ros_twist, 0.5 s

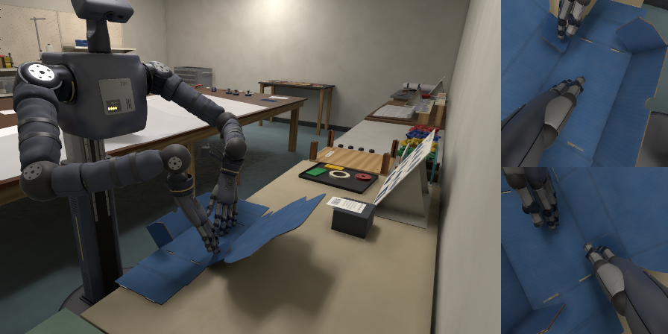R 532 -164 875, -40 -25 -88, 75 47 -47, 29, tips 56 104 75, 27 144 96, 4 152 104, -18 145 98, -40 123 85. L 469 43 847, -58 -2 -82, -67 58 46, 29, tips 55 -104 75, 27 -143 97, 4 -153 102, -18 -144 98, -40 -123 85. Base. Camera 1071 -721 1347, -48 81 -34, 85 52 3

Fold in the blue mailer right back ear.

right_twist: {linear: {x: -0.003, y: -0.002, z: 0.000}, angular: {x: 0.00, y: -0.01, z: 0.01}}
right_gripper: {position: 0.030}
right_thumb: {thumb_x: 0.000, thumb_y: 0.000, thumb_z: 0.000}
right_index: {index_x: -0.001, index_y: 0.002, index_z: 0.000}
right_middle: {middle_x: 0.001, middle_y: 0.004, middle_z: -0.007}
right_ring: {ring_x: 0.000, ring_y: 0.000, ring_z: 0.000}
right_little: {little_x: 0.000, little_y: 0.000, little_z: 0.000}
left_twist: {linear: {x: 0.000, y: 0.000, z: 0.000}, angular: {x: 0.00, y: 0.00, z: 0.00}}
left_gripper: {position: 0.027}
left_thumb: {thumb_x: 0.000, thumb_y: 0.000, thumb_z: 0.000}
left_index: {index_x: 0.000, index_y: 0.000, index_z: 0.000}
left_middle: {middle_x: 0.000, middle_y: -0.004, middle_z: 0.000}
left_ring: {ring_x: 0.001, ring_y: 0.001, ring_z: 0.002}
left_little: {little_x: 0.000, little_y: 0.000, little_z: 0.000}
cmd_vel: {linear: {x: 0.000, y: 0.000}, angular: {z: 0.000}}
